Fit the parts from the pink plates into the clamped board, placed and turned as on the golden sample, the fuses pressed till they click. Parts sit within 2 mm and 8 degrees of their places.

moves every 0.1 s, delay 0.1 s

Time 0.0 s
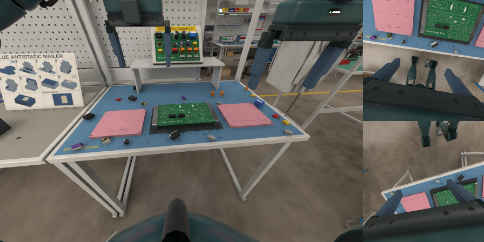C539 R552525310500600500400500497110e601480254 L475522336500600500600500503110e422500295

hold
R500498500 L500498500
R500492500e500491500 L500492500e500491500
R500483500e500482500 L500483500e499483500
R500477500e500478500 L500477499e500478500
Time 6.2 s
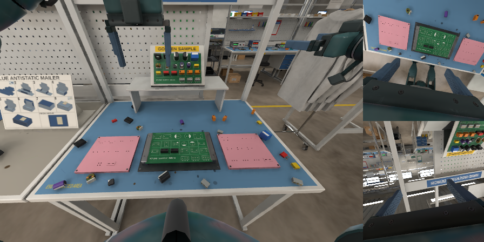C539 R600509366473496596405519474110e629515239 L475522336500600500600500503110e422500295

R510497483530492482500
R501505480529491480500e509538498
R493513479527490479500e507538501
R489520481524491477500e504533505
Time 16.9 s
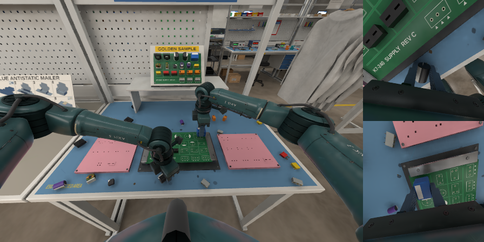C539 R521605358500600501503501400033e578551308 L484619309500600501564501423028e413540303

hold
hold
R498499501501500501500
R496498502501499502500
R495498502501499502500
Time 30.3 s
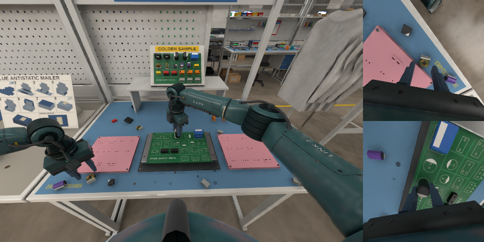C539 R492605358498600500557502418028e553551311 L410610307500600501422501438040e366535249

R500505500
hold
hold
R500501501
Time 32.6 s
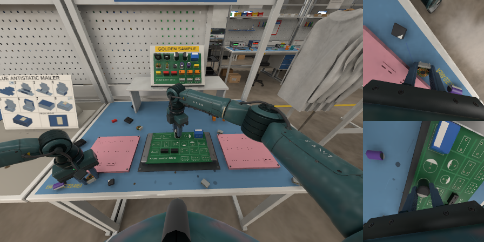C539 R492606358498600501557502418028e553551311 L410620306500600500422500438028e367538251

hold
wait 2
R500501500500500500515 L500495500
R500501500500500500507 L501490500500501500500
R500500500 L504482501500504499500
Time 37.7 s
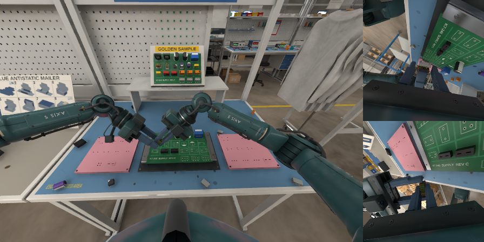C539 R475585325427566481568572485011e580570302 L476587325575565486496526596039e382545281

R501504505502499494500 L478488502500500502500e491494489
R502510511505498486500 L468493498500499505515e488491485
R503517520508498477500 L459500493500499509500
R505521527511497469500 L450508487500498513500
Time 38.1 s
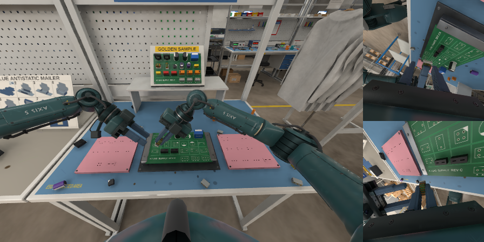C539 R475588328438577484578561490011e577566304 L465583324571569487494525596045e378541276

R507522530512496464500 L443516483500497516500
R507521529511496466500 L440519481500496517500
R506520525510496471500 L439520481500496518500
R505518517507497480500 L439519481500496519500
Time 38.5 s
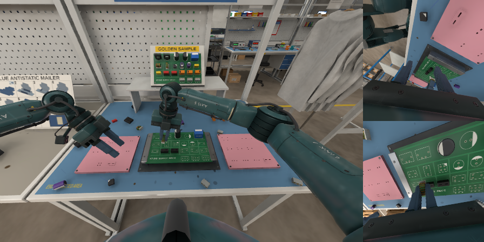C539 R478598341483598496599517501011e558552311 L440590317554584490483523596054e371539262

R503516509504499489500 L439519481501495519500
R501513504501500496500 L440519482501495518500
R500509501 L438519481501496518500
R500505500 L438518481502496518500
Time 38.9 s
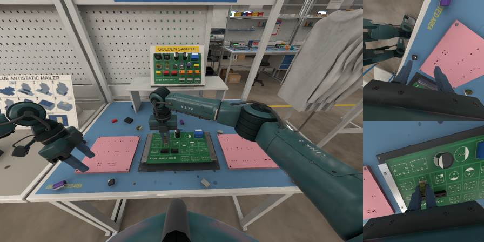C539 R479604345498600501600502503011e548550311 L413598309530595494470515594054e366540246

L440518482502495518500
L446518484502496516500
L457517487502497513500
L471514491501498509500
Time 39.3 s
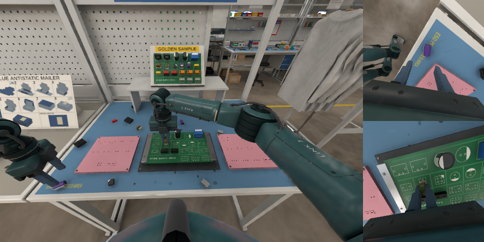C539 R479605345498600501600502503011e548551311 L388606301506600499462504592054e364541232

L485510495501499505500
L494506498
hold
hold
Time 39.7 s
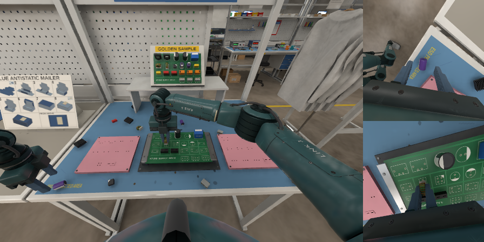C539 R479605344498600500600502503011e548551311 L382609299499600500461500592054e364541228

hold
R500500500501500500500
R500502500502499500500
R500503500
R500503500501500500500
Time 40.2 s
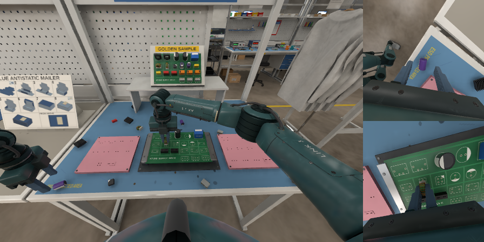C539 R479606344498600502600502504011e548551311 L382609299499600500461500592054e364541228

R500504500
R500505500
R500505500
R500506500
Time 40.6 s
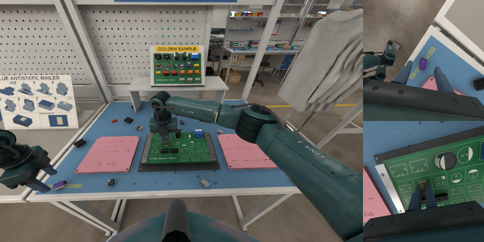C539 R479607345498600503600502504011e549552311 L382609299499600500461500592054e364541228

R500506500
R500505500
hold
R500500501
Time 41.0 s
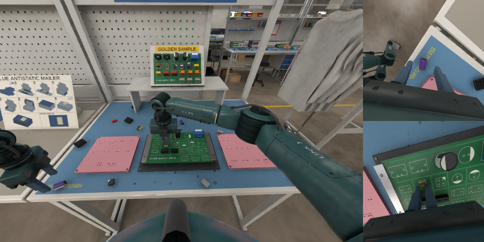C539 R479608345498600503600502504011e548552311 L382609299499600500461500592054e364541228

R500500500
hold
hold
hold
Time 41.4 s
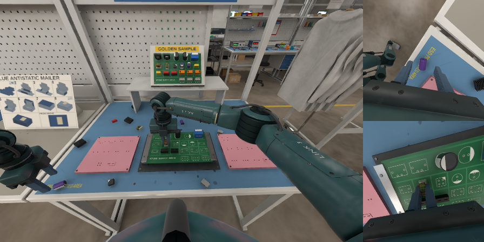C539 R479608345498600503600502504011e548552311 L382609299499600500461500592054e364541228

hold
L500503500500498500480
L500507499500495500500
L500512499500493500500
L500517499500493500500
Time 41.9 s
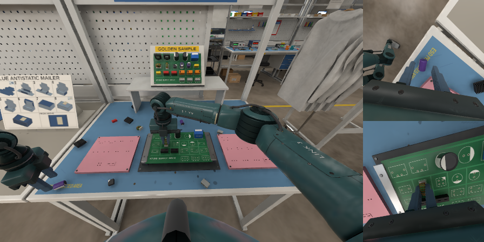C539 R479608345498600503600502504011e549552311 L382611299499600500456500590037e364541228

L500519500500495500500
L500518500
L500512500
L500507499
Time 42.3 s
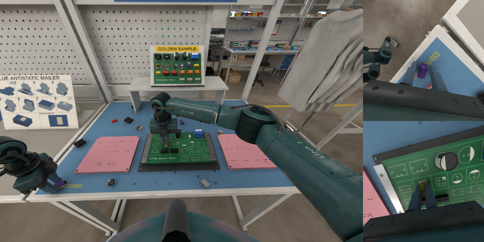C539 R479608345498600503600502504011e549552311 L382619299499600499451500587034e364541230

hold
hold
L500500500500500500466
hold
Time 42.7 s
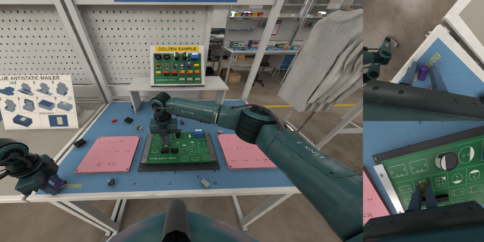C539 R479608345498600503600502504011e549552311 L382620298499600500451500587034e364541230

hold
hold
hold
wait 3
R500501500500500500515 L500496500
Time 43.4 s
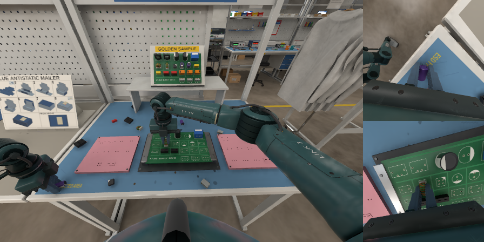C539 R479608345498600503600502504011e549552311 L382620298499600500451500587020e364541230

R500500500500500500507 L500490501
L503483501500500499500
R500498500 L509479502500501497500
R500493500 L522478506499503494500
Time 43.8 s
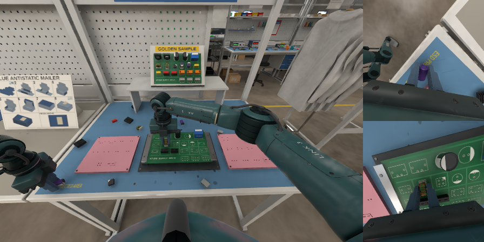C539 R479608345498600503600502504018e549552310 L383616299500600500451500587020e364541229

R501486499499500501528 L536479510498504491500
R502478495498501506500 L550482514498505488500
R503471491496502512500 L559485516498507485500
R505467485493503521500 L563486516498507484500
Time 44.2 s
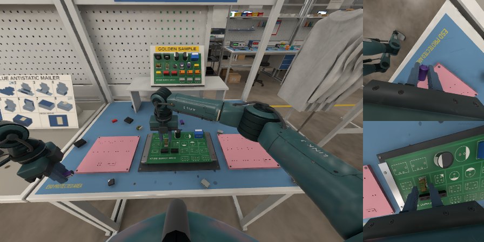C539 R479602343494600501600506503031e552550311 L397607303513599498456508590020e364541235

R507465479491504528500 L563486516498506484500e505499537
R508463475489504532500 L564486517498507484500e507498538
R508464475487503533500 L564485518499507483500
R506471478488503529500 L563485517500506483500
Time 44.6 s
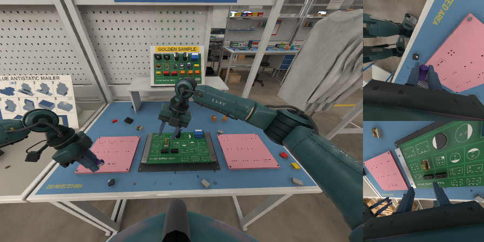C539 R482587335457590491590543495046e573555309 L425601310535593492470520593020e367541251

R503478482491502523500 L563485517500505483500
R500488488494501514500 L563485517501505483500
R498496494496500507500 L562485517501505483500e520505536
L556486516501505484500
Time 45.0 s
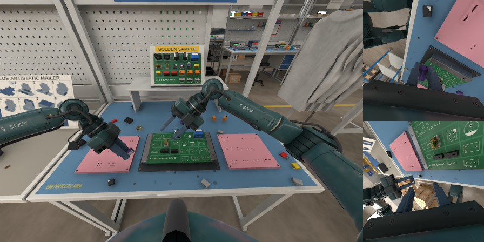C539 R484576328429568482571569485046e586564302 L453594318556582487484526595020e373543268

R499500499 L550488515502504486500
L535492511502503490500
L521495506501501494500
L509497503
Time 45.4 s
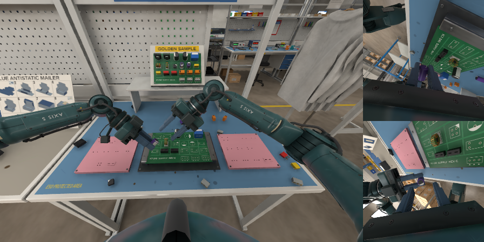C539 R484576327428566481569571484046e586565302 L474589323570569484496526596020e382546280

L502500501500500499500
hold
L500500500
R499501500500500500490
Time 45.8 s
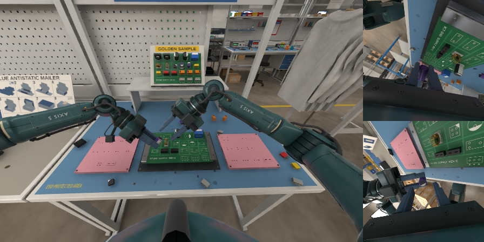C539 R484576327428566480569571484046e586565302 L477588324572567484497526596020e383547281

R496503499500500499500
R491506498500499498500
R486510497
R483514496500500499500
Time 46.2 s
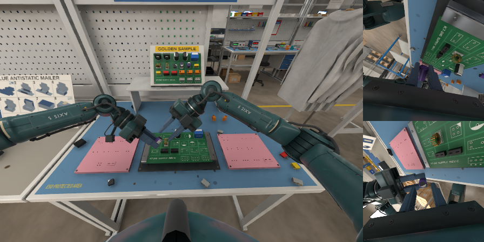C539 R482577326429567480570570485036e584565303 L477588324572567484497526596020e383547281

R486512496
R492508498
R497504499
R499501500
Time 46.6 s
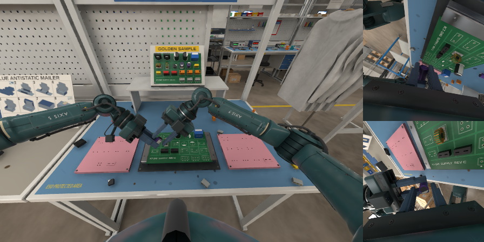C539 R476582325429568480571569485036e580567303 L477588324572567484497526597020e383547281

hold
R500500500500500500464
hold
hold
hold
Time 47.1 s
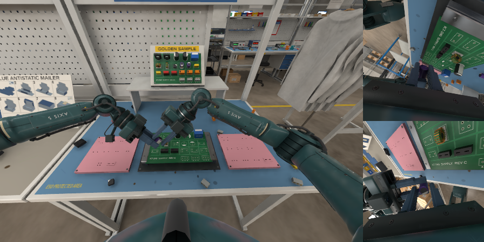C539 R476583325429568480571569485022e580567303 L477588324572567484497526597020e383547281

hold
hold
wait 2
L500501500500500500515
L500501500500500500512
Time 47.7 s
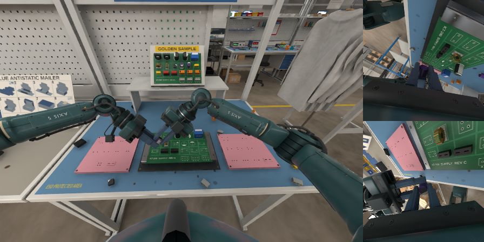C539 R476583325429568480571569485020e580567303 L477588324572568485497526597024e383547281

L500500500
hold
hold
L499499500
L496496501
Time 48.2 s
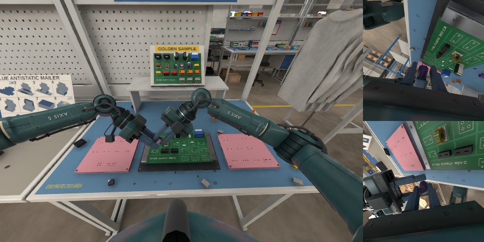C539 R476582325429568480571569485020e580567303 L477588324572568484497526597032e383547281

L491492502
R502501502501500498500 L483489504500499501500
R506504505501501494500 L474487506499498502500
R514509512502502486500 L463492509497496506536
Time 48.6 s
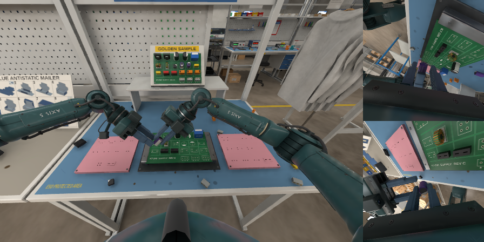C539 R476583326431570481572568485020e580566303 L471584325572568485495526596032e381546280

R525516521504504476500 L452502513494493511500
R533521527506506469500 L444511516493489514500e492488490
R538523531507508464500 L439516517493487517500
R538522530508508465500 L435518518493486518500
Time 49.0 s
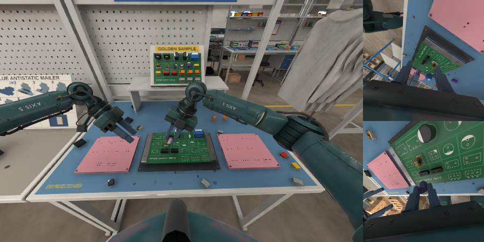C539 R488591335461591490591537482020e577557307 L449586331561578488478532592058e378542275

R531520525508506472500 L435518518494485518500
R522519518506504481500 L434518518495483518500
R512517509503502490500 L434518518495483518500
R504513504501501495500 L433518519496483518500
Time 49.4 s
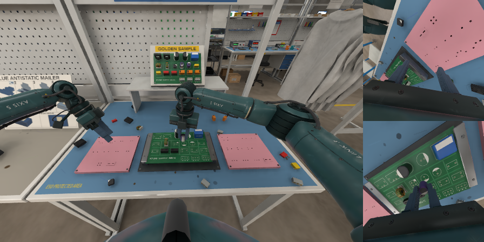C539 R500600345496600501597504476020e570550310 L420594339541591492449531580068e376540272

R501509501 L434517520498483518500e504496505
R500504500 L435517519499482518500e505495507
L435516519500482517500
L440517517501484516500
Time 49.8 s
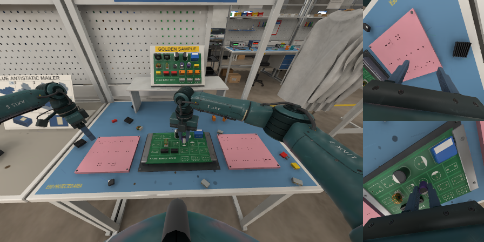C539 R500603345499600502597502476020e568551310 L391602347518598496423517562068e377539274

L450518514502487513500
L466515510502491509500
L482511506501495506500
L494507504
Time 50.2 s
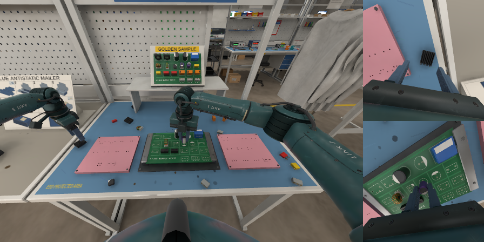C539 R500603345499600501597502476020e569551310 L372608352503600499412503547068e381541279

L499504501
hold
L500500500
hold
R500501500
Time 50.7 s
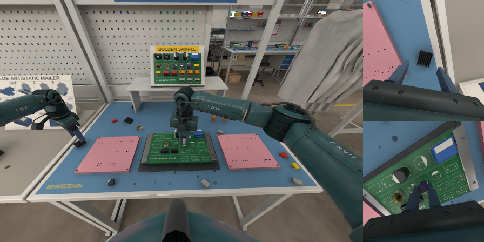C539 R500603345499600501597502476020e569551310 L371609352501600499412501547068e381542280

R499503500501500500500
R500505500
R500504500
R500504500
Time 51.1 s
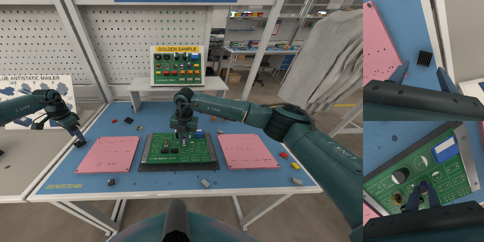C539 R500605345499600502597502476020e569551310 L371609352501600499412501547068e381542280

R500505500
R500505500
R500505500
R500505500
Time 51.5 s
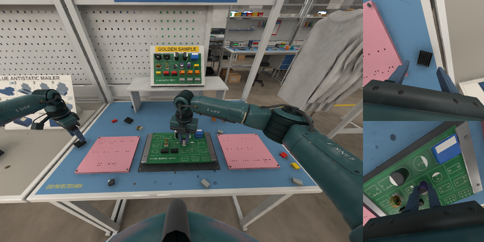C539 R500607345499600502597502476020e569552310 L371609352501600499412501547068e381542280

R500505500
hold
R500500501
R500500500
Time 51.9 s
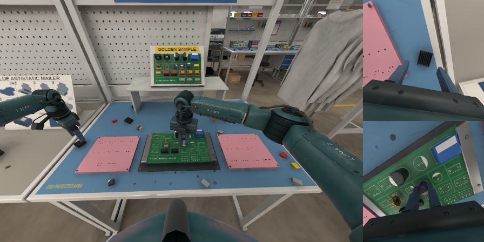C539 R500607346498600502597502476020e569553310 L371609352501600499412501547068e381542280

hold
hold
hold
hold
L500505499500501500480
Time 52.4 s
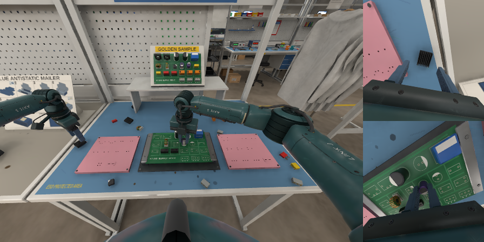C539 R500607345499600502597502476020e569552310 L371609352501600499412501547068e381542280

L499511499501501501500
L499518499
L499523498
L500519499500501500500
